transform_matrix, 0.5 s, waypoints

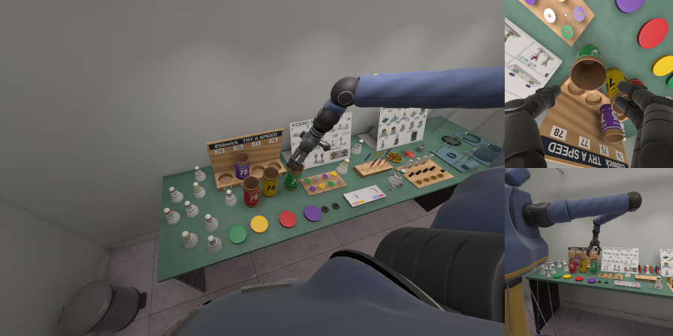R 620 -414 226, 20 17 -97, -62 78 1, 99, tips 0 -61 177, 15 60 178, -15 60 178. Base. Camera 129 -33 814, 63 -19 -75, -30 -95 -1
matrix: -0.759 -0.620 0.197 0.620 -0.597 0.784 0.170 -0.414 -0.260 0.011 -0.966 0.226; gripper: 0.099; thumb: 0.000 -0.061 0.177; index: 0.015 0.060 0.178; middle: -0.015 0.060 0.178
base: 0.000 0.000 0.000

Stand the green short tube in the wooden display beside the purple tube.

matrix: -0.759 -0.619 0.203 0.615 -0.597 0.785 0.165 -0.420 -0.262 0.005 -0.965 0.170; middle: -0.015 0.061 0.178
base: 0.000 0.000 -0.001
